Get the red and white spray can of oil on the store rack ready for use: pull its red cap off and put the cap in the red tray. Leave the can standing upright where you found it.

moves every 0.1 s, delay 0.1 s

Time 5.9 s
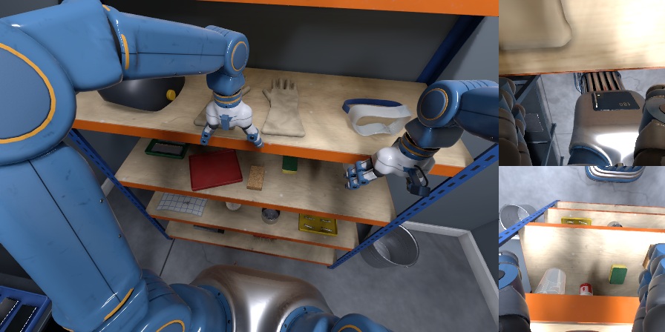C553 R577603316500600501401499515115t500428616i515570617m485570617e577522244 L488599346502600500599498485115t500572616i515429617m485429617e450523282

hold
R500500499502500500500 L499499494501500499500
R499500498505500499500 L497498486502499498500
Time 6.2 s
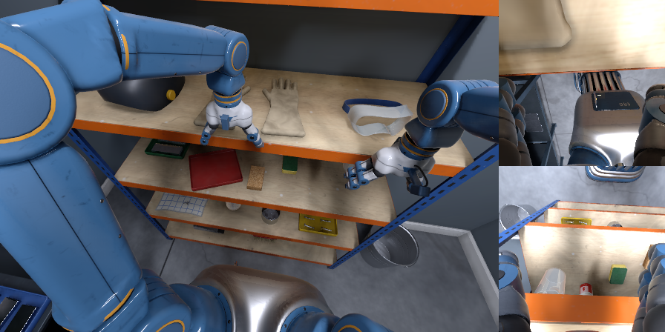C553 R577603316499600502401499515115t500428616i515570617m485570617e577522243 L488599345502600501599498485115t500572616i515429617m485429617e449522280

R498499495509500499500 L495497474503499496500
R498498492513500499500 L493497464504499494500
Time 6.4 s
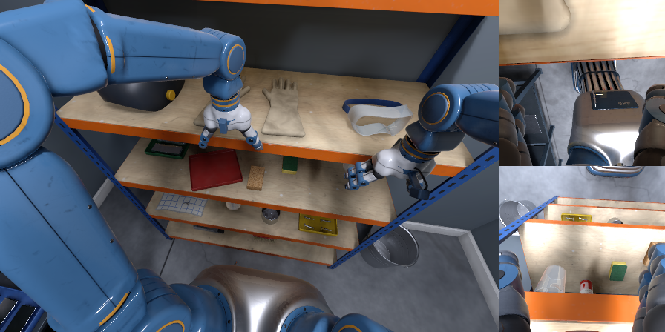C553 R577603315500600508401499515115t500428616i515570617m485570617e575521239 L487598340505600503599496486115t500572616i515429617m485429617e445521275

R498498492515501498500 L493497458505498493500
R497499493515501498500 L493497456504498494500
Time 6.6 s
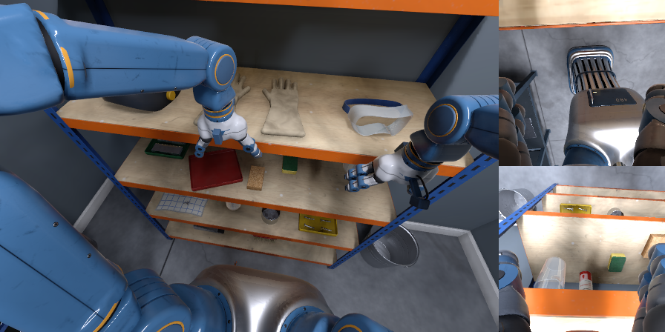C553 R577603314502598519401499516115t500428616i515570617m485570617e573520233 L486598331510599507599491487115t500572616i515429617m485429617e439520266

R498499495513500499500 L493497463503499495500
R499499496510500499500 L495498473503499496500
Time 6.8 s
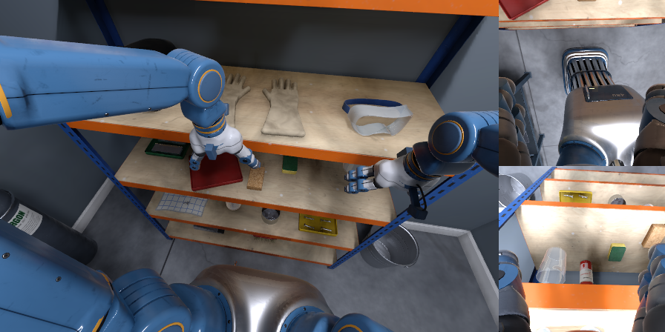C553 R576603312502596529401498516115t500428616i515570617m485570617e571520227 L484597322514598510598487487115t500572616i515429617m485429617e433520258

R499500498506500499500 L498499484502499497500
L499500494
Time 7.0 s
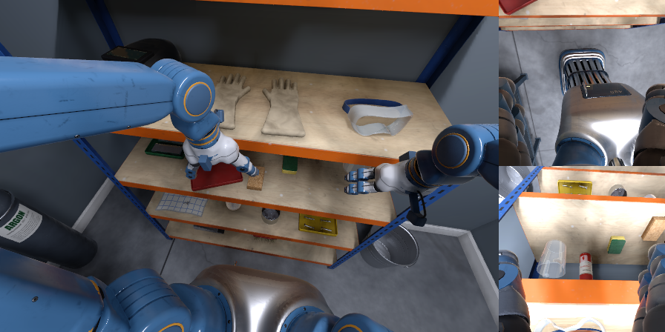C553 R576603312503594534401498516115t500428616i515570617m485570617e570520224 L484597318516598513598485488115t500572616i515429617m485429617e430521253

hold
L500500501
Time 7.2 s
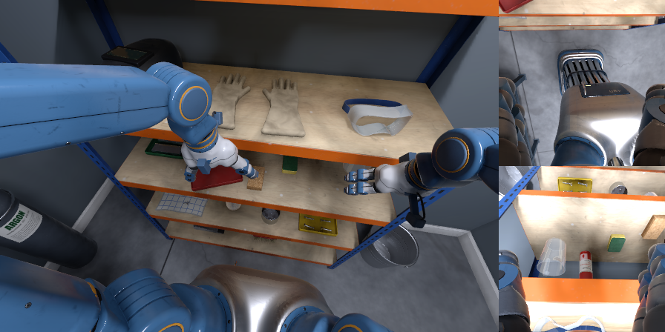C553 R576603312503594535401498516115t500428616i515570617m485570617e570520224 L484597318516598512598485488115t500572616i515429617m485429617e430521252

hold
R500501499 L500501499
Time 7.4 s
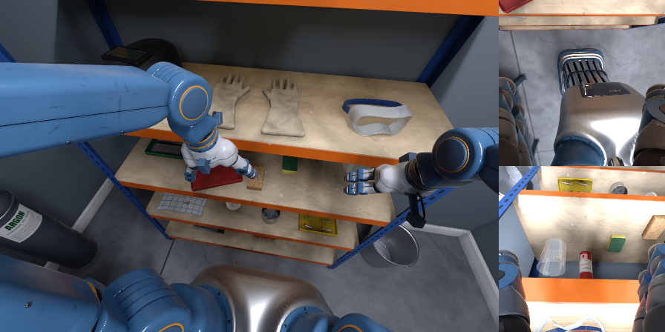C553 R576603312503594534401498516115t500428616i515570617m485570617e570520224 L484597318516598512598485488115t500572616i515429617m485429617e430521252

R500505499e500505499 L500505500e500505501
R500510500e499511499 L500510501e500511500
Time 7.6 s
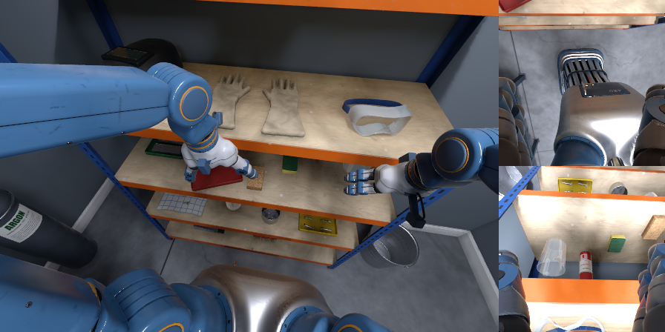C553 R576603312503594534401498516115t500428616i515570617m485570617e570520224 L484597318516598512598485488115t500572616i515429617m485429617e430521253

R500515500e499516499 L500514500e500516500
R500519500e500519500 L500518500e500519500
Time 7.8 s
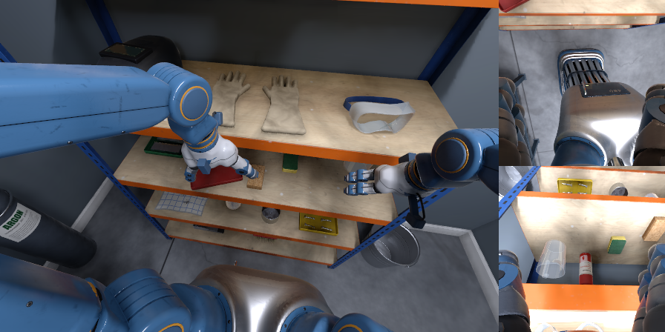C553 R576603312503594534401498515115t500428616i515570617m485570617e570520224 L484597318516598512598485488115t500572616i515429617m485429617e430521253

R500523500e501521501 L500523499e500521501
R500526500e501521502 L500527500e501521502
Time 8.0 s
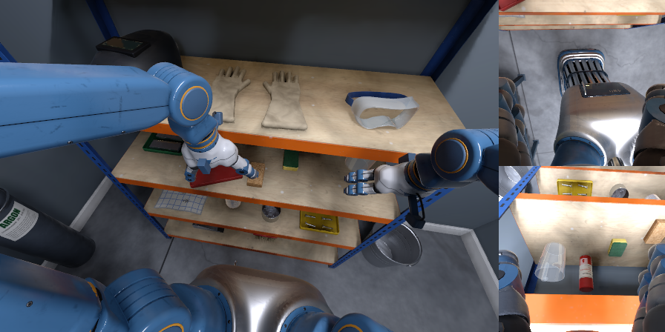C553 R576604312503594534401498516115t500428616i515570617m485570617e570520224 L484598318516598512598485488115t500572616i515429617m485429617e430521253

R500524500e500520501 L500524500e501520501
R500520500e500520500 L500520500e500520500
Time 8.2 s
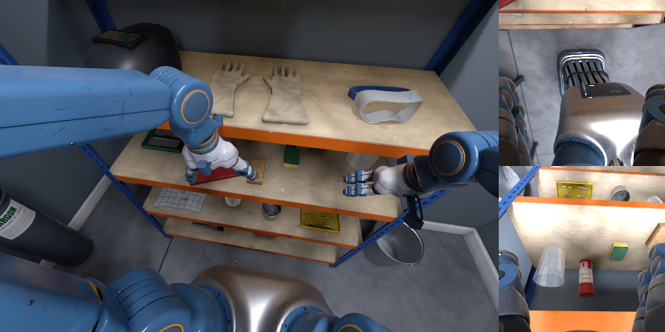C553 R576605312503594534401498515115t500428616i515570617m485570617e570520225 L484599318516598512598485488115t500572616i515429617m485429617e430521253

R500519499e500520499 L499519499e500520500
R500520499e500520499 L499520500e500520500
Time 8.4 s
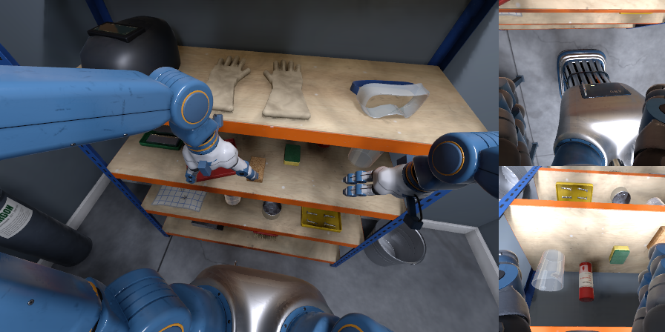C553 R576605312503594534401498515115t500428616i515570617m485570617e570520225 L484599318516598512598485488115t500572616i515429617m485429617e430521253

R500519500e500520499 L500519500e500520500
R500519501e500520500 L501520500e500520500
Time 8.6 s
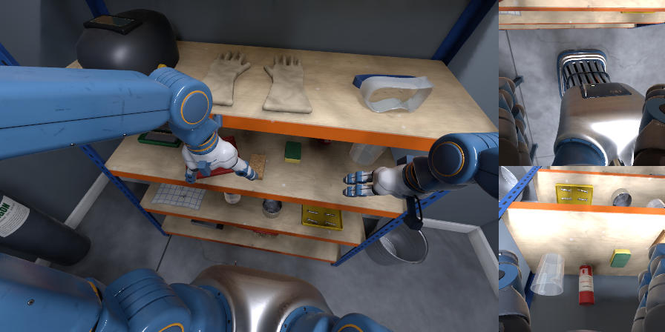C553 R576605311503594534401498515115t500428616i515570617m485570617e570520224 L484599318516598512598485488115t500572616i515429617m485429617e430521253

R500519500e500520499 L500519500e500520500
R500520500e500520500 L500520500e500520500
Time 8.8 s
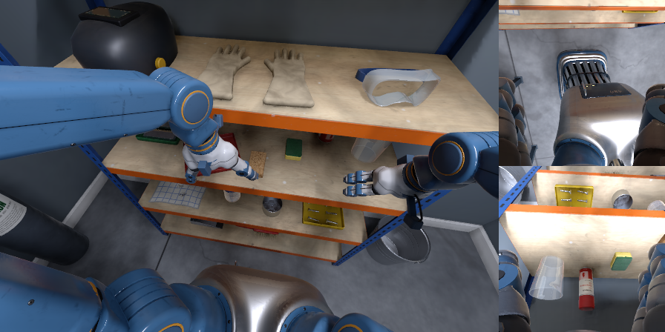C553 R576605312503594534401498516115t500428616i515570617m485570617e570520224 L484599318516598512598485488115t500572616i515429617m485429617e430521253

R500519500e499520499 L500519499e500520500
R500520500e500520499 L500519499e500520500
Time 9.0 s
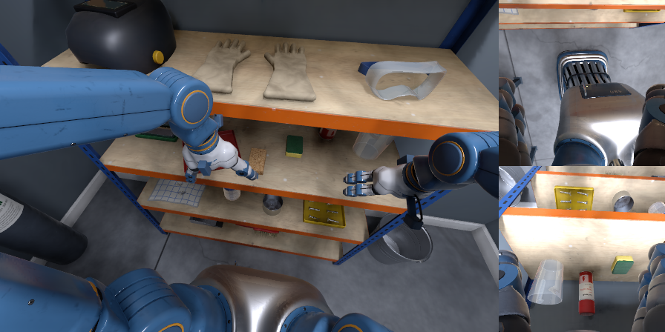C553 R576605312503594534401498515115t500428616i515570617m485570617e570520225 L484599318516598512598485488115t500572616i515429617m485429617e430521253

R500520499e500520499 L500520500e500520500
R500520500e500520500 L500520500e500520500
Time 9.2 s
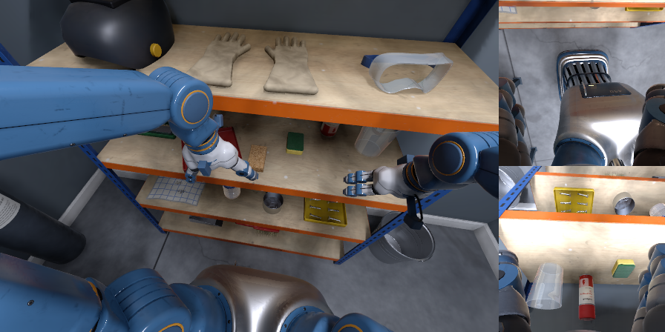C553 R576605312503594534401498515115t500428616i515570617m485570617e570520225 L484599318516598512598485488115t500572616i515429617m485429617e430521253

R500519500e500520499 L499520500e500520500
R500519500e500520499 L500518500e500520500
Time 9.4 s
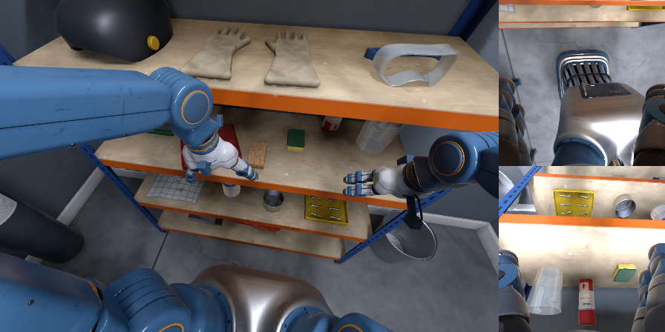C553 R576605312503594534401498516115t500428616i515570617m485570617e570520224 L484599318516598512598485488115t500572616i515429617m485429617e430521253

R500520500e500520500 L500520500e500520500
R500520500e499520499 L500520500e500520500
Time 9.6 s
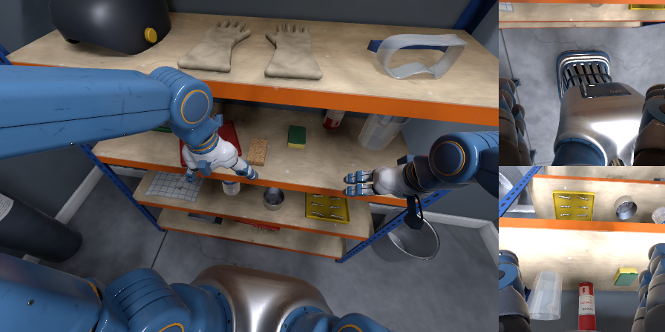C553 R576605312503594534401498516115t500428616i515570617m485570617e570520225 L484599318516598512598485488115t500572616i515429617m485429617e430521253

R500519500e499520499 L500519500e500520500
R500519499e500520499 L500518499e500520500
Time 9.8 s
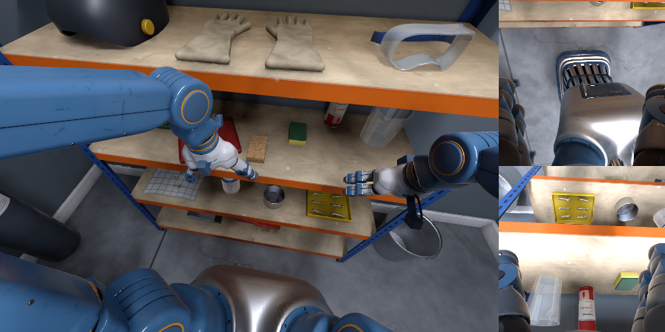C553 R576605312503594534401498515115t500428616i515570617m485570617e570520224 L484598318516598512598485488115t500572616i515429617m485429617e430521253

R500516500e500520498 L500516499e499520499
R500512500e499518497 L500512500e499518499
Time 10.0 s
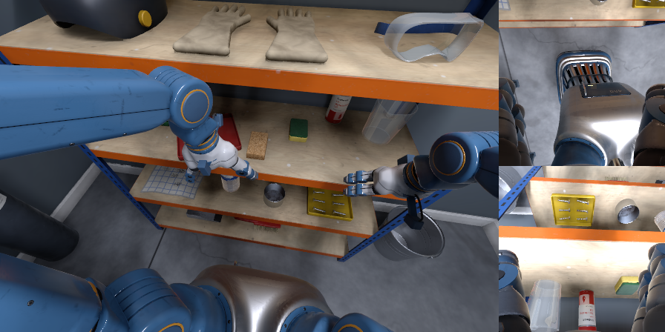C553 R576604312503594534401498516115t500428616i515570617m485570617e570520224 L484598318516598512598485488115t500572616i515429617m485429617e430521253

R500507500e499511498 L500507500e500511499
hold
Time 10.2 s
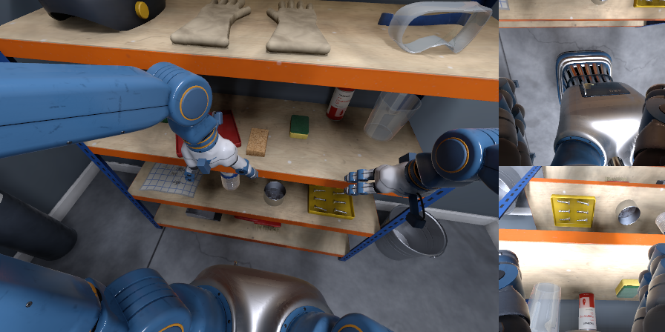C553 R576603312503594534401498515115t500428616i515570617m485570617e570520224 L484596318516598512598485488115t500572616i515429617m485429617e430521252

hold
R499500501503501499500 L507504508502502497500
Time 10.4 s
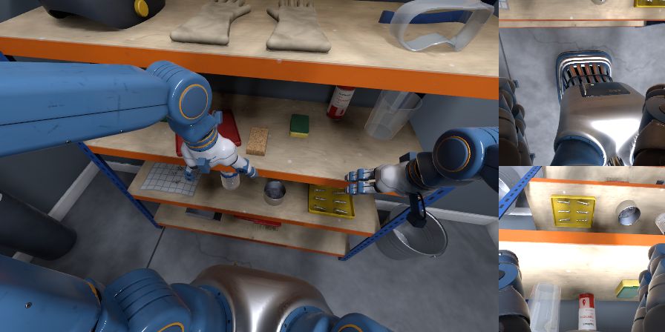C553 R576603312503594534401498515115t500428616i515570617m485570617e570520224 L484597318516598512598485488115t500572616i515429617m485429617e430521252

R498499503506501498500 L514507518504504495500
R498499508509502497500 L521509527507505492500
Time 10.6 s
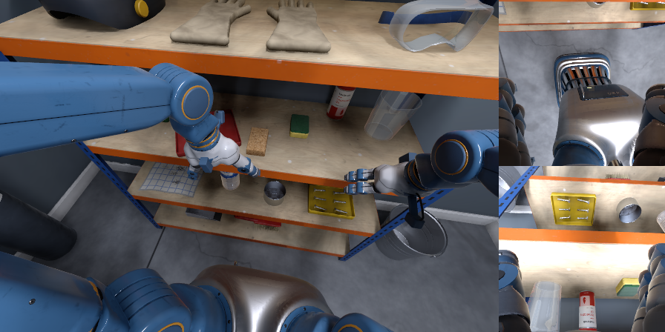C553 R576603312505592539401498516115t500428616i515570617m485570617e569520222 L487598322520597514597482485115t500572616i515429617m485429617e431521255

R498499512511503496500 L526510534510506489500
R497499518512502496500 L528509536512507488500
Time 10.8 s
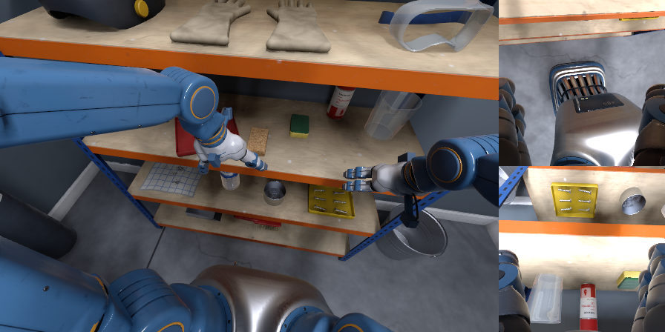C553 R575603315508588546402500518115t500428616i515570617m485570617e568520222 L493600329529594520595476479115t500572616i515429617m485429617e434520260

R496499524513501495500 L529507535512507487500
R496500531512500496500 L529506536512506487500
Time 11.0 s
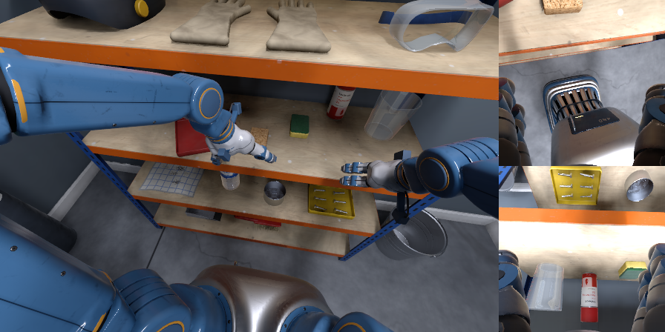C553 R574603320512583554402502519115t500428616i515570617m485570617e567519224 L499602337538589526591469471115t500572616i515429617m485429617e437520265

R496501536510500497500 L527505537513505488500
R497502538509500497500 L527503536514505488500
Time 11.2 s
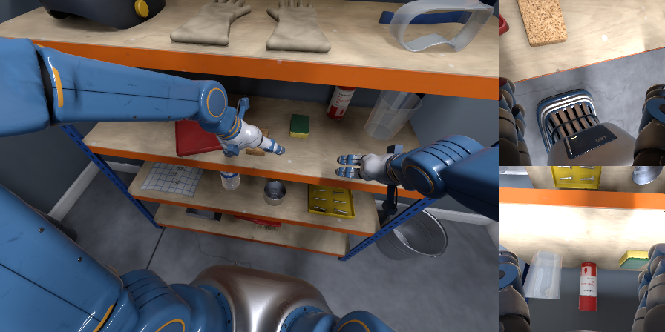C553 R573603328514579560402502519115t500428616i515570617m485570617e569519231 L505603345547582532586464464115t500572616i515429617m485429617e441521271

R498503538508499497500 L527501535514504488500
R499503539506499498500 L526499536514504488500
